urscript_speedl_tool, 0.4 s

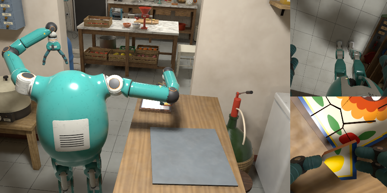R 181 926 1694, 0 100 -1, 56 1 83, 46, tips 0 -32 130, 12 31 131, -12 31 131. L -582 678 1764, 0 100 0, 98 0 18, 126, tips 0 75 145, 12 -74 147, -12 -74 147. Base. Camera 993, 2 46 89, 100 -4 0

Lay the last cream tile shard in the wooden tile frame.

speedl(in_tool([0.118, 0.197, 0.015, -0.01, 0.01, -0.52]), a=5) # right
rq_move(192) # right
set_thumb([0.000, 0.003, 0.000]) # right
set_index([0.000, 0.000, 0.000]) # right
set_middle([0.000, -0.003, 0.000]) # right
speedl(in_tool([0.000, 0.000, 0.000, 0.00, 0.00, 0.00]), a=5) # left
rq_move(0) # left
set_thumb([0.000, 0.000, 0.000]) # left
set_index([0.000, 0.000, 0.000]) # left
set_middle([0.000, 0.000, 0.000]) # left
set_base([0.000, 0.000, 0.000])
